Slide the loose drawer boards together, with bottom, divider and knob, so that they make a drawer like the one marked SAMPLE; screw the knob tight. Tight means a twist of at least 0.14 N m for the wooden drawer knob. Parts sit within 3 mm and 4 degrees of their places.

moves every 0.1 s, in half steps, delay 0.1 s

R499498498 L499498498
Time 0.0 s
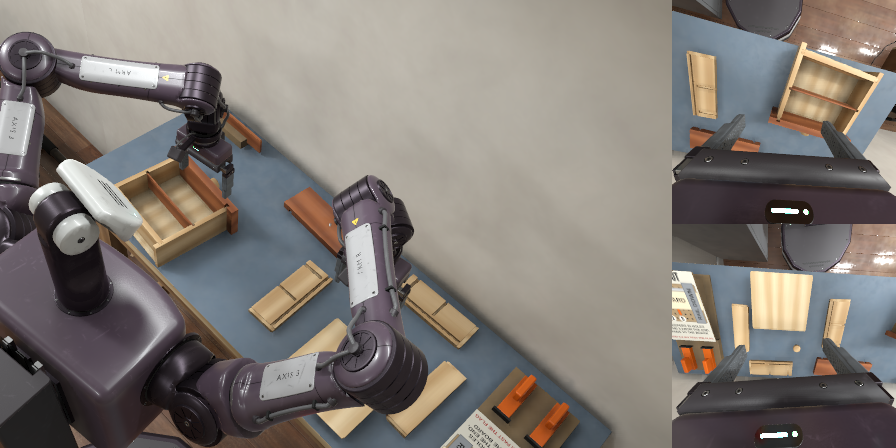C552 R547771422501600500419501558110e536693347 L465790499500600500419500558110e392713489

R499494498 L499494498
R497482500e500482507 L497482500e503484500
R496464498e500464507 L497464500e503466500
R496450498e499456506 L498452497e504456499
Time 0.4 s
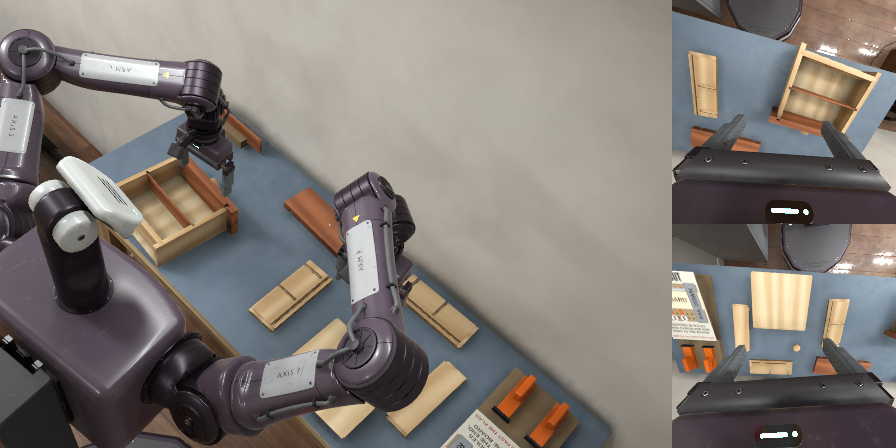C552 R547768422500600499419501558110e536692347 L465787499500600500419500558110e393711489

R498448497e498456507 L498448497e504458499
R499452498e498456507 L498452497e504460499
R499460498e500458507 L499460498e506460501
R497460500e500460507 L497460500e506460501
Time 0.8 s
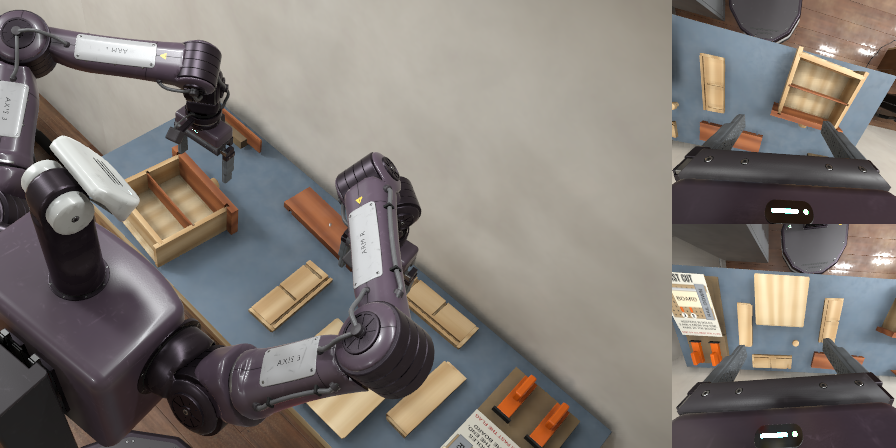C552 R547757422501600500419501558110e535682346 L465776499500600500419500558110e392702488

R497462500e502462506 L497462500e506462501
R498470497e505464506 L499470498e505466504
R498486497e506478505 Le505480504
hold
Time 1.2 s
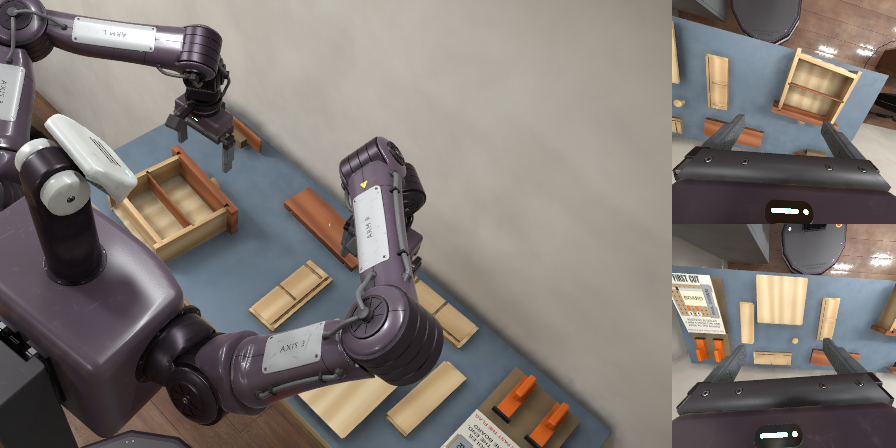C552 R547750422501600499419501558110e535673346 L465769499500600500419500558110e393693489

hold
hold
hold
hold
R501498494502502499500 L496498498
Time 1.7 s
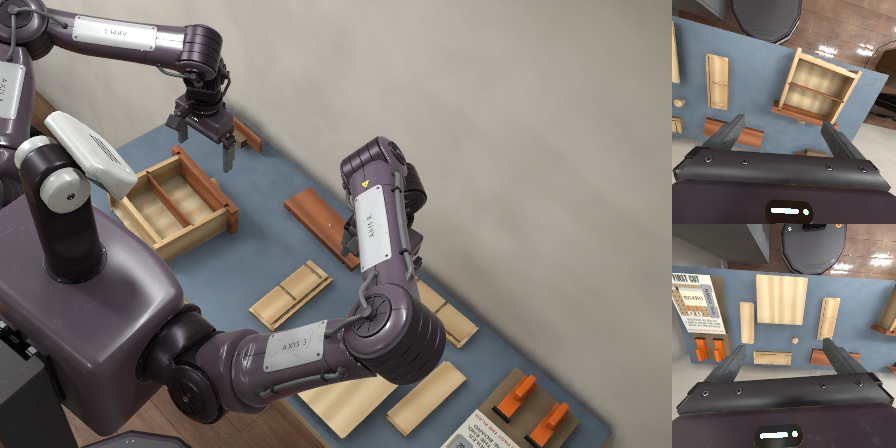C552 R547750422500600499419501558110e536673346 L465770499500600500419500558110e393692489

R511498492503504498500
R525498483506508498500
R541500474509512498500
R552504466510514497500
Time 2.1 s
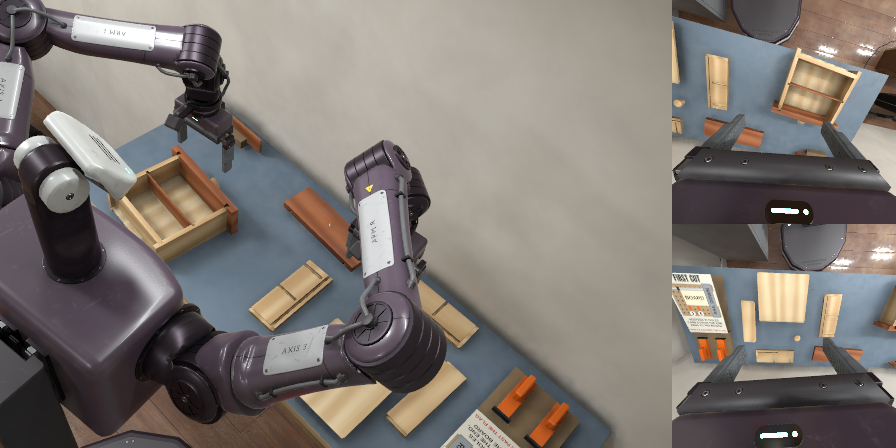C552 R550750420502600502421500561110e537674343 L465770499500600500419500558110e392692489

R559508458512518496500e507526452
R563516450515520496500e508534444
R561526449515520496500e513548440
R556538448514520499500e515560444
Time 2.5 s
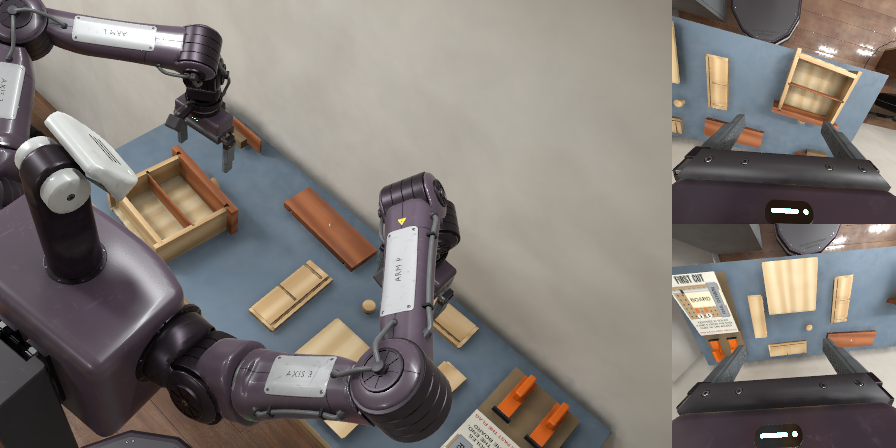C552 R565753410505599513431494572110e540684327 L465769499500600500419500558110e392692489

R548552451514520502500e515570446
R537564459512516503500
R522576473512514503500
R507586490512510506500
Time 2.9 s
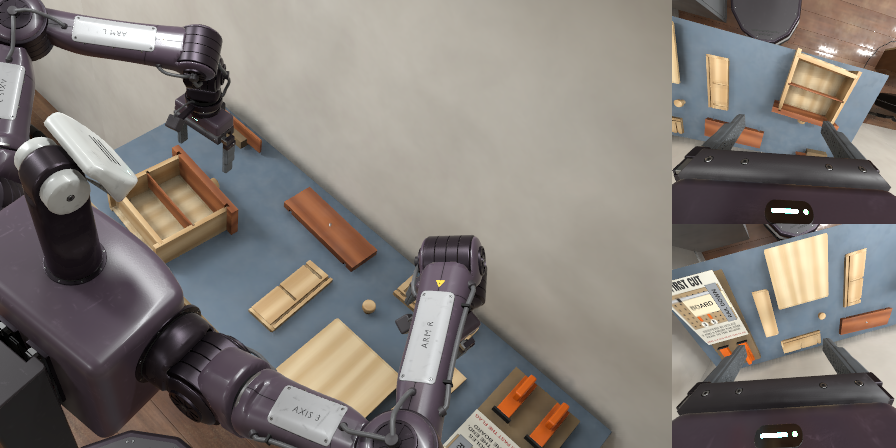C552 R575764401505598521440486579110e542697318 L465769499500600500419500558110e393692489

R494588505509504506500e520594490
R483588520508500504500e520598500
R471584535507494502500
R461576547506490501500e521598527
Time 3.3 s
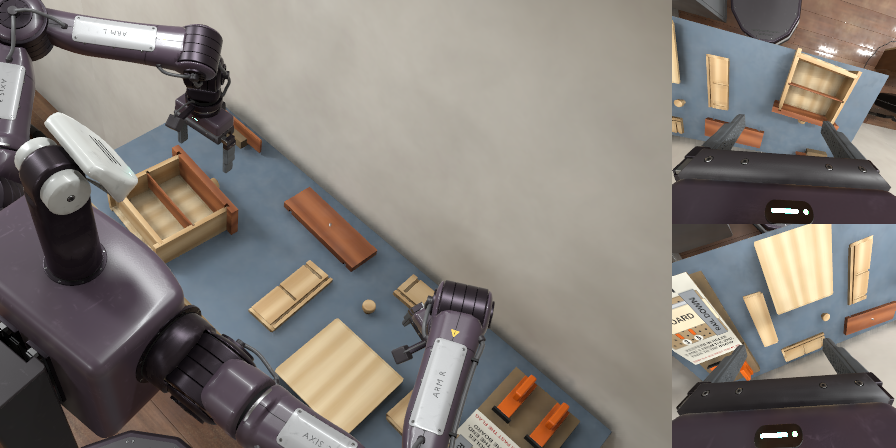C552 R576783402501596529444476580110e546719314 L466769499500600500419500558110e392692489

R453568553503488500500e520596540
R450554560503486498500e518580547
R451542562505484496500e515564549
R451534557502484496500e513554550
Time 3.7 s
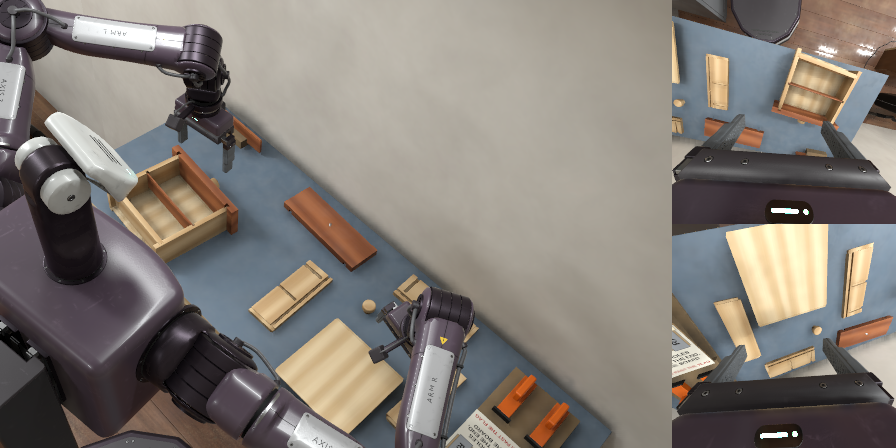C552 R567799414498595532438474574110e550737321 L465770499500600500419500558110e392692489

R457524550502486496500e511542547
R464516542502486496500e507534540
R473510531502490496500e506522531
R480504517500494497500
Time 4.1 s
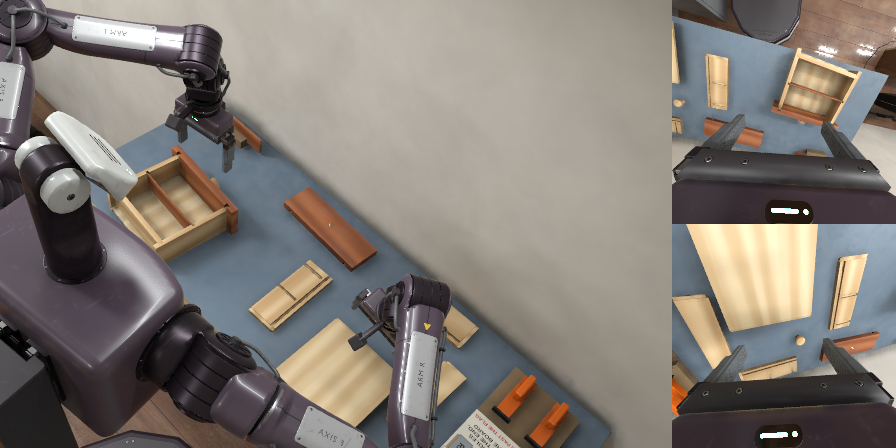C552 R558806426497594533429475565110e552746331 L465770499500600500419500558110e392692489

R489500506
R496498501
hold
hold
hold
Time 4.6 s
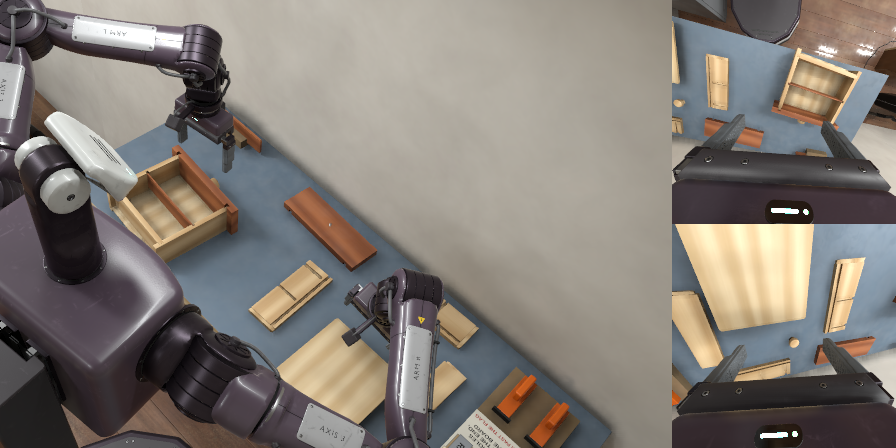C552 R556806428497594533427475563110e552747333 L465769499500600500419500558110e392692489

hold
R496498498
R495498496
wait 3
B503501499
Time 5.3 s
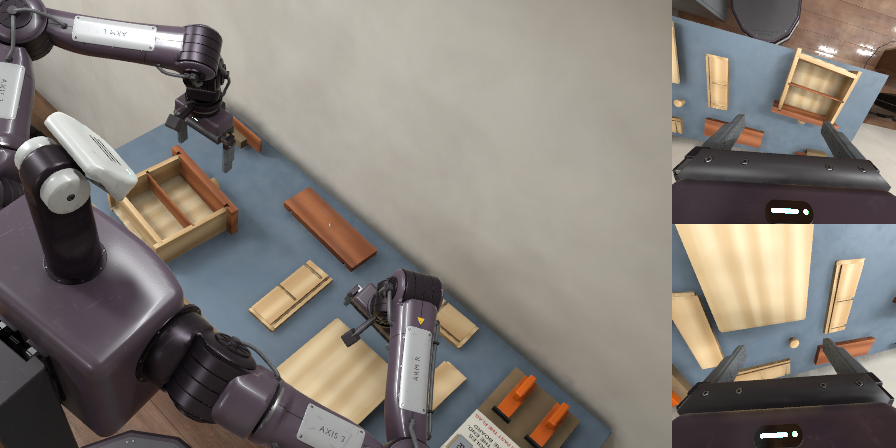C552 R555806428497594533427475563110e552747333 L465769499500600500419500558110e392692489

B510502495
B520504490
R501500504500500500500 B530506486
B537508482
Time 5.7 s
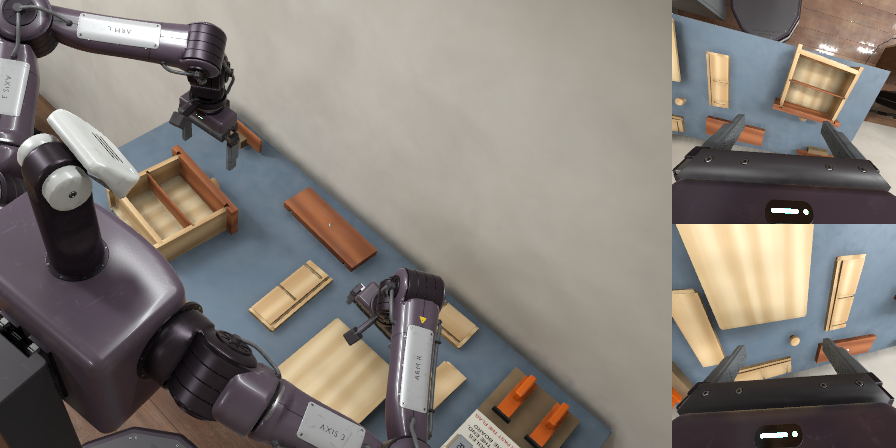C552 R558806429498594533428475564110e554747335 L469769502500600500420500560110e396692493

B541509480
B543509479
R494496495 B543508480
B539508481
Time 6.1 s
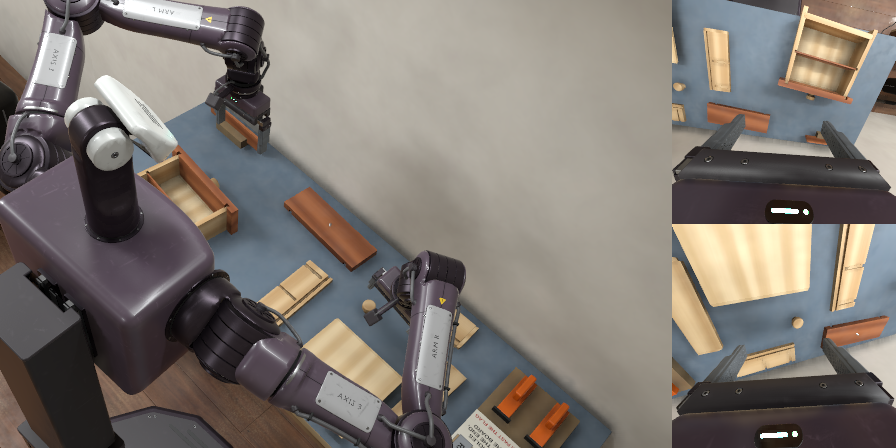C552 R569806439499594533432475569110e558747344 L485770517500600500423500564110e411693511

B533507484
B525505488
B516503492
hold
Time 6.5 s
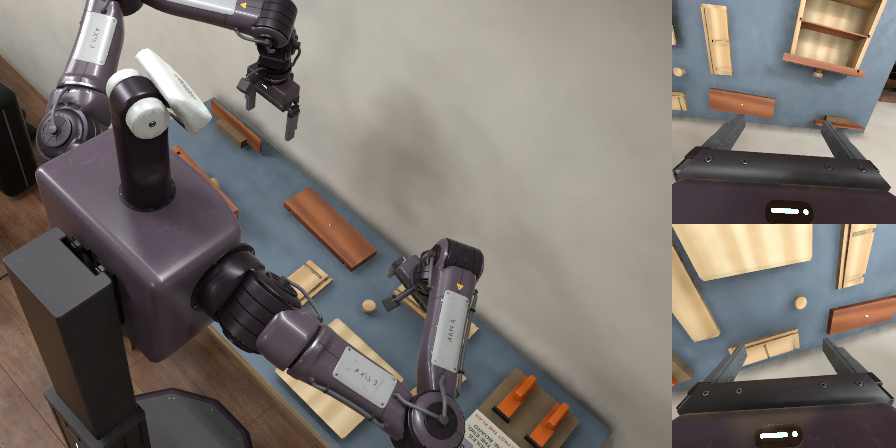C552 R578807446501594533435475572110e563747351 L498770528500600500427500568110e424692526

hold
hold
hold
hold
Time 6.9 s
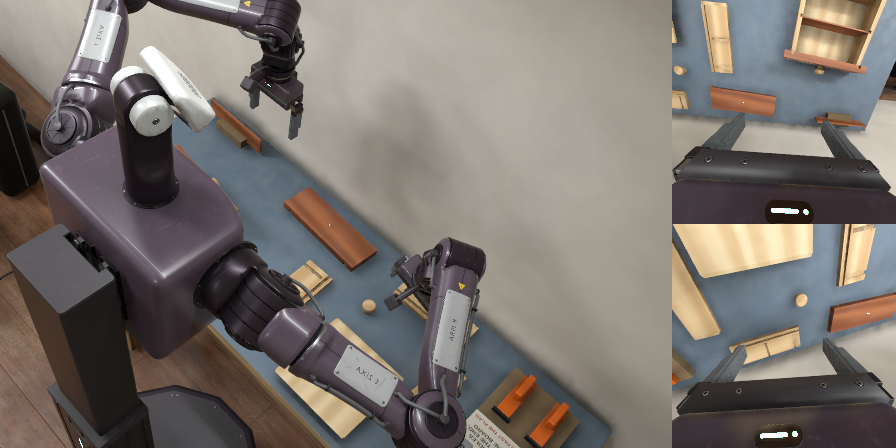C552 R579806445501594534436475572110e563747351 L499769528500600500427500569110e425692527

hold
hold
hold
hold
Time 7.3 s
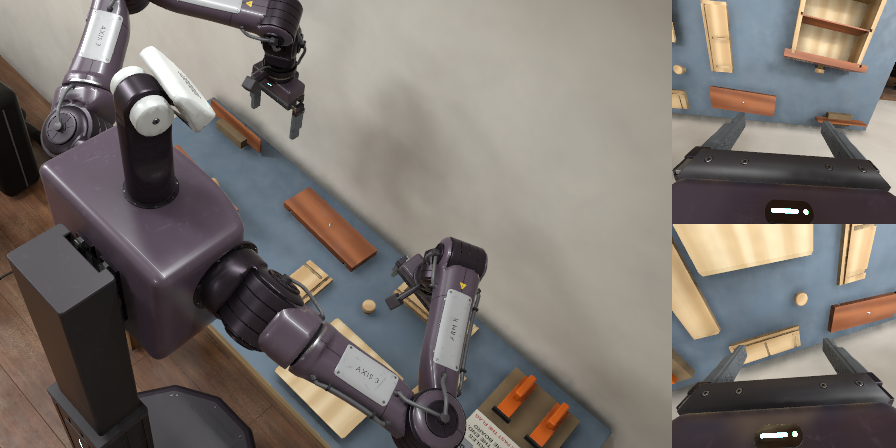C552 R580806446501594533436475572110e564747352 L499770529500600500427500569110e426692527

hold
R492504503496486495460e506504515
R489510508494470489460e511498522
R482516513491448484460e517490530
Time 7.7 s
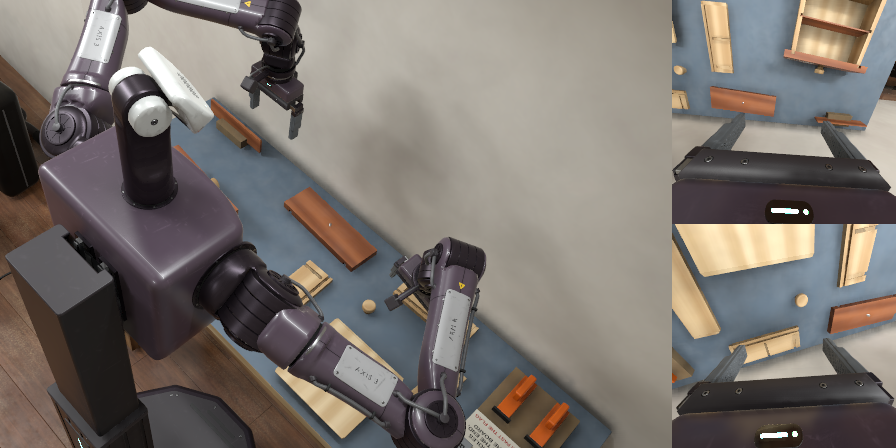C552 R579807446501595532432477570110e564747353 L499769528500600500427500569110e425692527

R475522517487428480500e523484543
R472524519488416477500e523480548
R470526517486414478460e525470553
R472528516484412479467e525466559
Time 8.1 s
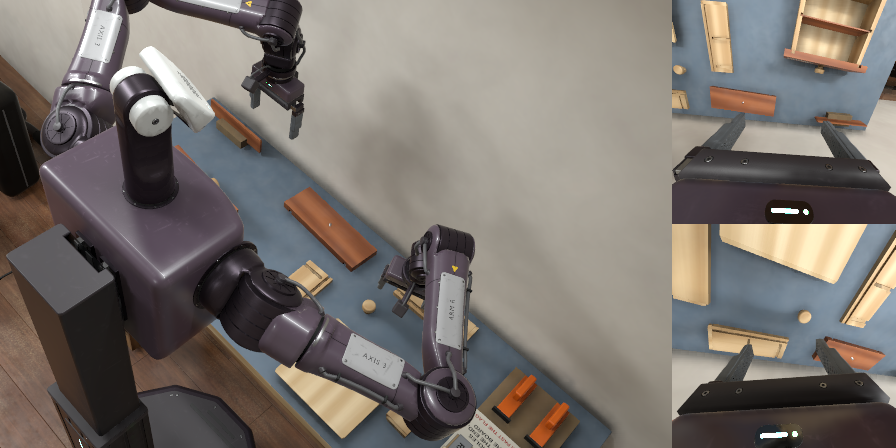C552 R574812450500597525404493528083e568743360 L499769528500600500427500569110e425692527

R472528516484412482500e521472564
R472528516485412486500e517476565
R472528516486410488500e513476568
R472526516486410491500e510476570
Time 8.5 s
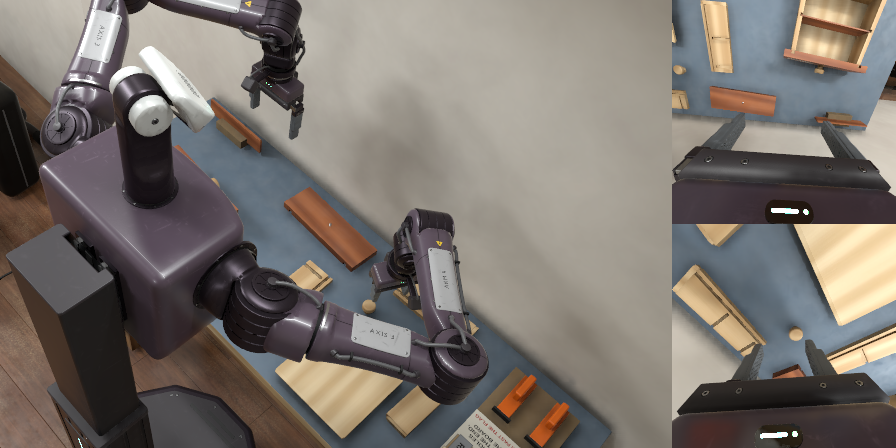C552 R568818454500599513408505462053e572737373 L499770528500600500427500569110e425692527

R472526516485414494500e505490569
R476528515489424496500e500498560
R480530510490440497500e497506550
R486522505494464499500
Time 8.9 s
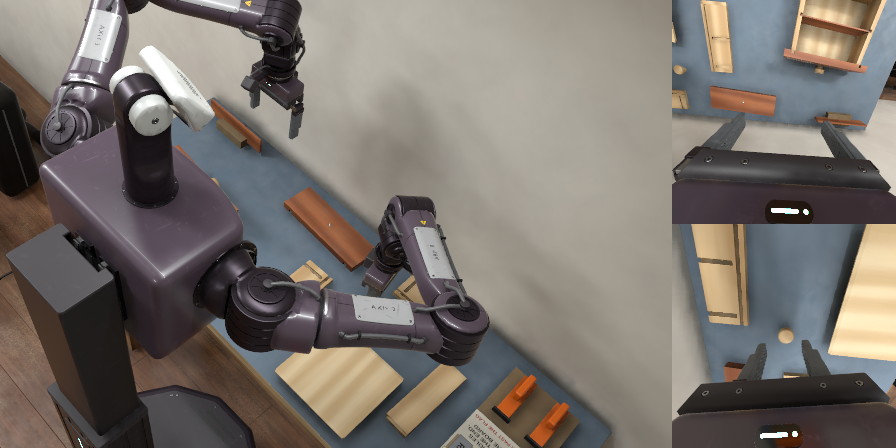C552 R563825458500600503450502413050e574734387 L499769529500600500427500569110e425692527

R493516500497484500500
hold
hold
hold
